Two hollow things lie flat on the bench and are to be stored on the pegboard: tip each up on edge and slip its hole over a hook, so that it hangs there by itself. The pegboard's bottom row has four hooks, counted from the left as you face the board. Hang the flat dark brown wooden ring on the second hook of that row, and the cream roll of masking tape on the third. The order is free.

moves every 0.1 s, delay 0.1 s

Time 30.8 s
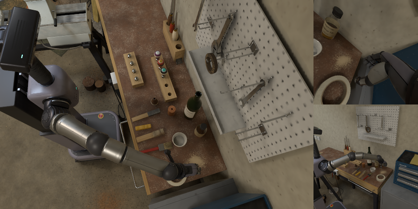C569 R535782271500600501600500509045t513511605i517568606m503569605r489570603e446718290

R499537495
R498528498
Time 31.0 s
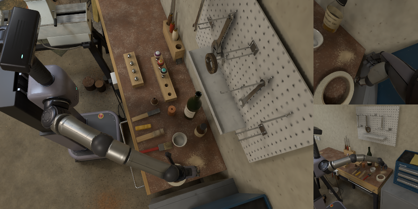C569 R535790270499600500600501509045t513511605i517568606m503569605r489570603e447723290

R498516500
R498507501
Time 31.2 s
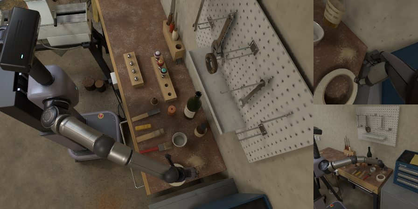C569 R535795269499600500600501509045t513511605i517568606m503569605r489570603e447725289

hold
hold
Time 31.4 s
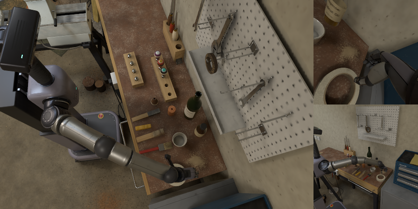C569 R535796269499600500600501509045t513511605i517568606m503569605r489570603e447725289

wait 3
R499498500
hold
hold
